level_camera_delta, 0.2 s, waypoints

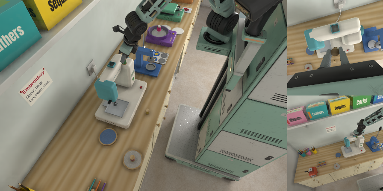R -102 617 701, -32 94 11, 34 0 94, 25. Camera 966, 0 80 60, 100 0 0

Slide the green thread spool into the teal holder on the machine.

R468501520500500500498
